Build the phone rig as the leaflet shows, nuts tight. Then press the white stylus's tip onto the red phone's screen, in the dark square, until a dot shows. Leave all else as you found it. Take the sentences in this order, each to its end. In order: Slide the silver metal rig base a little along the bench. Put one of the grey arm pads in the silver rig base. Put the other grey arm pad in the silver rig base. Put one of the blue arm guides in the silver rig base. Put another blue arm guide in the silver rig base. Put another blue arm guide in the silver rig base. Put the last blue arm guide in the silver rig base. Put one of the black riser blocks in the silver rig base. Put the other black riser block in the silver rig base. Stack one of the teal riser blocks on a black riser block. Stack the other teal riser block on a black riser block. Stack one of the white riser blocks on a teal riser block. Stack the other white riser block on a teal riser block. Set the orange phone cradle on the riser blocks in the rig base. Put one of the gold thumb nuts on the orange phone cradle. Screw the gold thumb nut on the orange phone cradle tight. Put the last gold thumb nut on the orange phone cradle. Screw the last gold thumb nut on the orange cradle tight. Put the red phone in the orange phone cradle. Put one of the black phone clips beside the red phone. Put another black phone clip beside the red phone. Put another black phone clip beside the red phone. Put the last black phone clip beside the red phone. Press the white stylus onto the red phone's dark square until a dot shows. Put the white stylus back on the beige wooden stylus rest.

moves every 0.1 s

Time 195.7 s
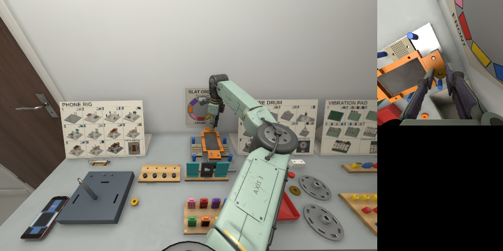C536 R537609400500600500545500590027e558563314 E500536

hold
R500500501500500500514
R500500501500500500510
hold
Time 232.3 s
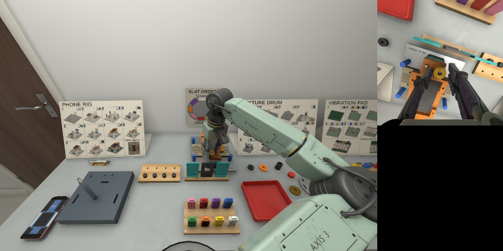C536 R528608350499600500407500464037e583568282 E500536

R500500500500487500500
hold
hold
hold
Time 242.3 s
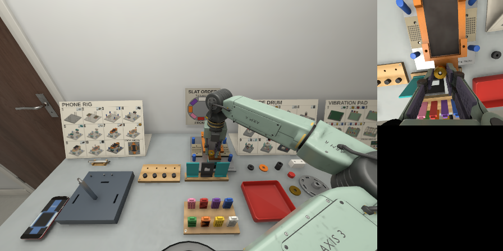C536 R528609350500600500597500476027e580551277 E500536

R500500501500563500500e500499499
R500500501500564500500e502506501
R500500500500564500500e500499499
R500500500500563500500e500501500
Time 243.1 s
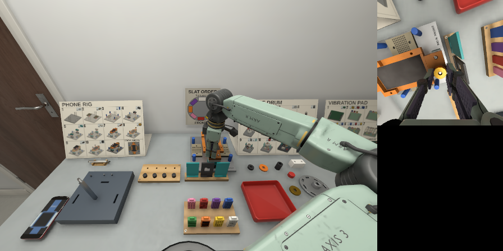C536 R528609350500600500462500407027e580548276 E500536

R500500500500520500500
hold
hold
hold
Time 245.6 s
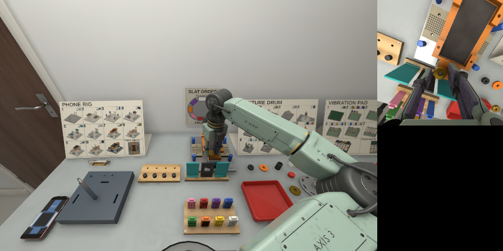C536 R528609351500600500592500539037e583562280 E500536

R500499500500437500500e500497499
R500500500500437500500e500498499
R500500499500438500500
R500500500500438500500e500500500
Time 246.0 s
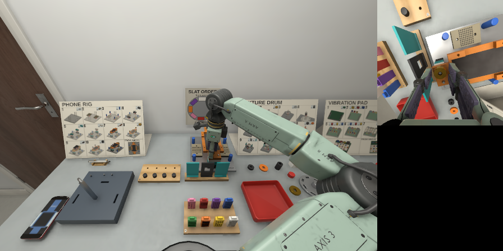C536 R528609350500600500528500596037e583563280 E500536

R500500501500437500500
R500500500500437500500e499496500
R500501500500437500500e500497498
R501500500500439500500
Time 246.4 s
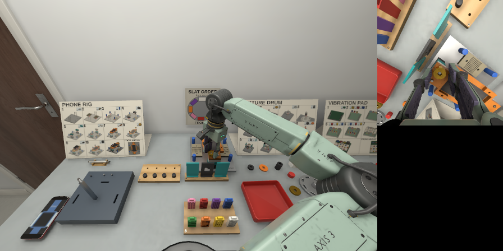C536 R528609350500600500434500575037e583562280 E500536

R500500500500437500500e500500500
R500500500500436500500e500498499
R500500500500438499500
R500499500500443500500
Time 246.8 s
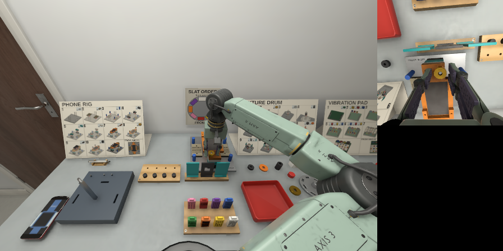C536 R528609350500600500400500497037e583563281 E500536

R500500500500456500500
R500500500500472500480
R500500499500487500500
R500500500
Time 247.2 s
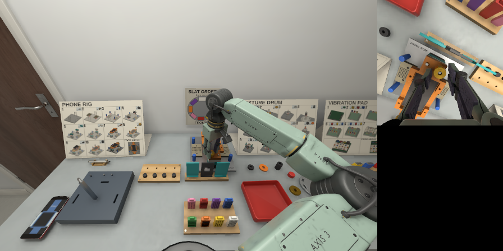C536 R528609350500600500411500454033e583567282 E500536

hold
hold
hold
hold
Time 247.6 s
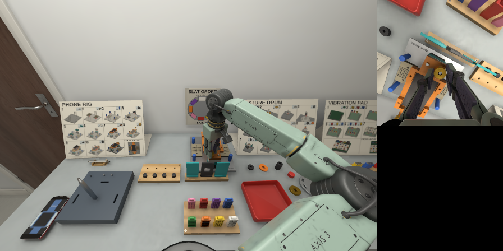C536 R528609350500600500412500453027e583567282 E500536

hold
R500500500500507500500
R500500500500519500500
R500500500500534500500
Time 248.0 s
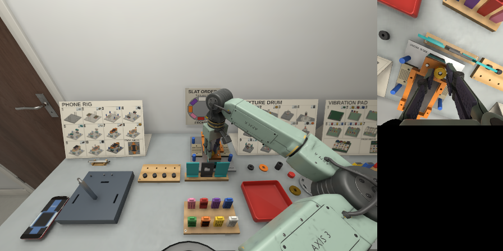C536 R528609350500600500407500464027e583566281 E500536

R500500500500549500500
R499500500500559500500
R499500500500562500500
R499500500500564500500e496478495
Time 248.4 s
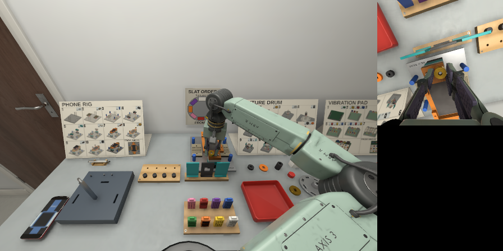C536 R528609350500600500408500539027e583560280 E500536

R500500500500562500500
R500500500500562500500
R500500500500562500500
R499500501500562500500e498494499
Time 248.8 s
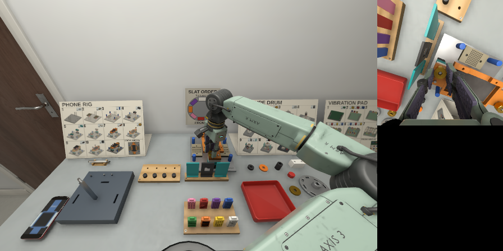C536 R528609350500600500472500596027e581552277 E500536

R499500501500562500500
R500500501500564500500e500502502
R500501500500562500500e500500500
R500500500500563500500e502505501
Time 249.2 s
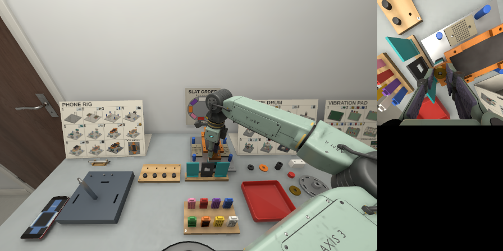C536 R528609350500600500556500583027e581551277 E500536

R500500500500563500500e500500500
R500500500500564500500e500500500
R500500500500562500500e500500500
R500500500500562500500e501502500
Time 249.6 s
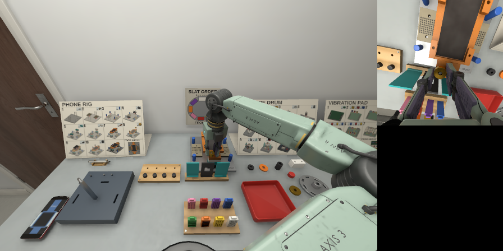C536 R528609350500600500600500509027e581551277 E500536

R500500500500563500500e500501501
R500500500500562500500e499497499
R500500500500563500500e500500500
R500500500500563500500e500499500
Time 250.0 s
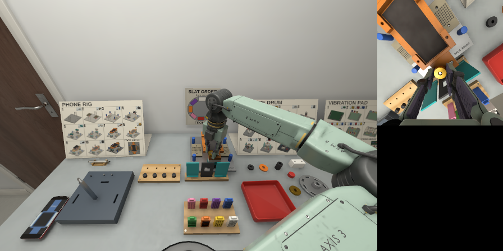C536 R528609350500600500570500428027e581551277 E500536

R500500500500562500500e501503501
R500500500500563500500
R500500500500564500500e498494498
R500500500500556500500e500500500
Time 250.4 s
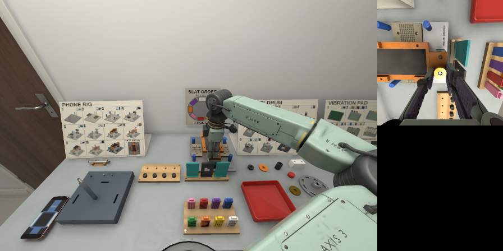C536 R528609350500600500500500400027e580550277 E500536

R500500500500544500500
R499500500500529500500
R499500500500513500500
hold
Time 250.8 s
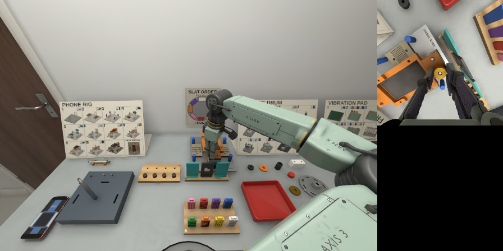C536 R528609350500600500447500416027e580549277 E500536

R500500500500500500500
hold
R500500500500500500515
R499500500500500500510
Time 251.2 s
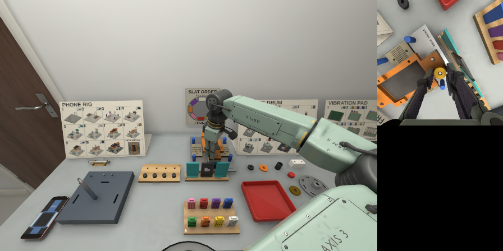C536 R528609350500600500446500416028e580549276 E500536

hold
R500500500
R501500500500494500500
R501500500500483500500
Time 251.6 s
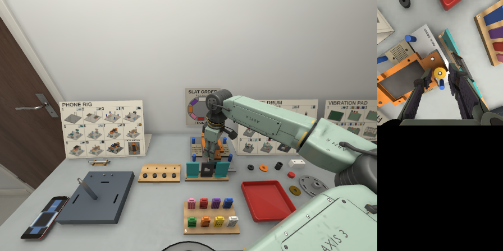C536 R528609350500600500451500413037e580549277 E500536

R500500500500468500500e504514504
R499500500500454500500
R500501500500447500500
R500501500500444500500
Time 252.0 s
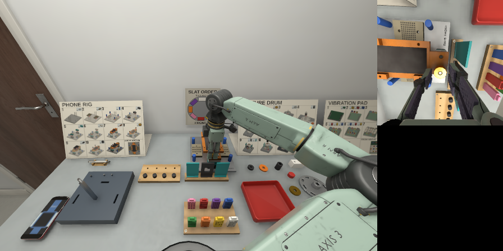C536 R528609350500600500514500401037e582555278 E500536

R500500500500443500500
R500500500500442500500e503519505
R500500500500442500500
R500501500500442500500e501505501
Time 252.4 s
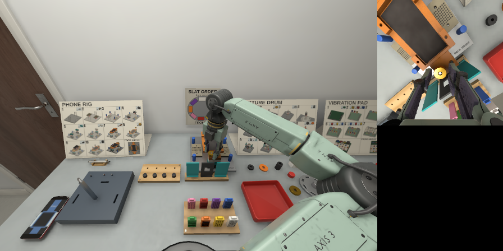C536 R528609350500600500582500443037e583562280 E500536

R500500500500443500500e500499500
R500500500500443500500
R500500500500442500500e500500500
R500500500500442500500e500496498
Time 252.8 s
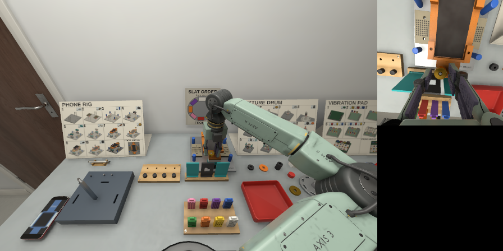C536 R528609350500600500598500520037e583563280 E500536

R500500499501442500500
R500500500500443500500e500500500
R500501501500442500500e500498499
R500500500500442500500
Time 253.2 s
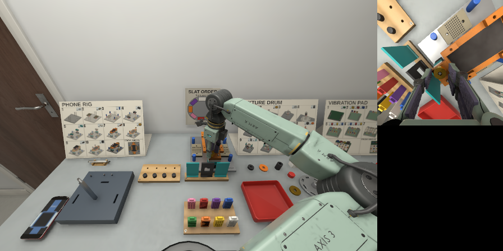C536 R528609351500600500553500585037e583562280 E500536

R500500500500448500500e500504502
R500500500500460500500e499492498
R500500500500474500480
R500500500500488500500
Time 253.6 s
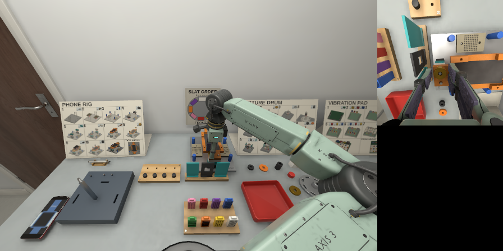C536 R528609350500600500505500600033e583561280 E500536

hold
hold
hold
hold
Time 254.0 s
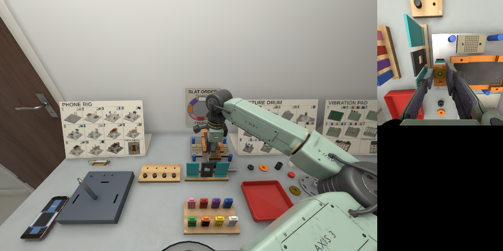C536 R528609350500600500504500600027e583562280 E500536

hold
hold
R500500500500506500500
R500499500500517500500
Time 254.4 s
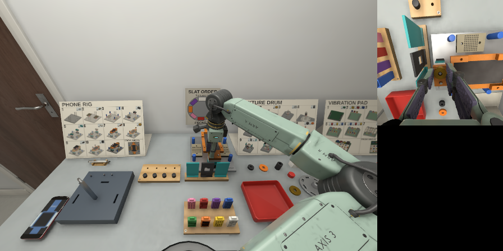C536 R528609350500600500510500600027e583561280 E500536

R500499500500533500500
R500499500500547500500
R500499500500556500500
R500499500500559500500
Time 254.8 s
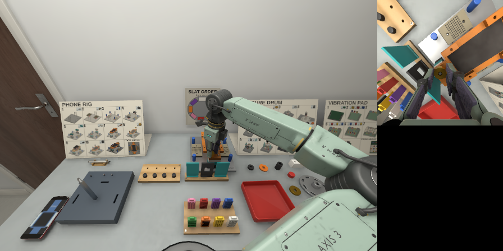C536 R528609350500600500561500579027e582556278 E500536

R500499500500560500500
R500500500500559500500e498492498
R500500500500560500500e499496499
R500500500500560500500e499498500
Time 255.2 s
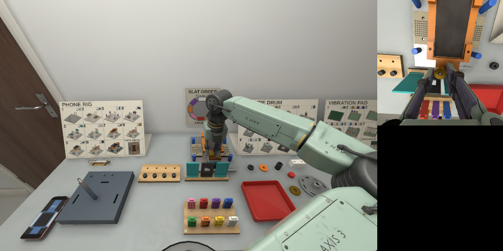C536 R528609350500600500600500497027e581552277 E500536

R500500500500560500500e500500500
R500500500500560500500e499498500
R500500500500559500500e500502501
R500500500500559500500e499498500
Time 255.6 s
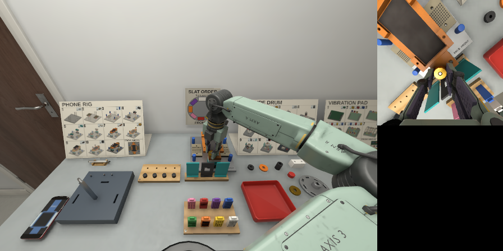C536 R528609350500600500565500424027e581551277 E500536

R499500500500560500500e500501501
R500500500500562500500e499498500
R500500500500554500500
R500500500500543500500e500499500
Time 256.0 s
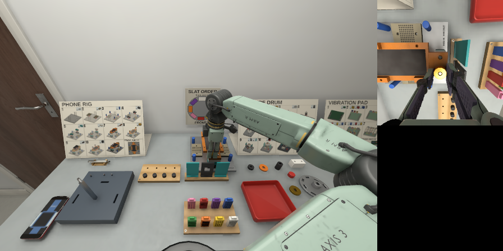C536 R528609350500600500492500400028e580550277 E500536

R500500500500528500500e503509502
R500500500500514500500
hold
hold
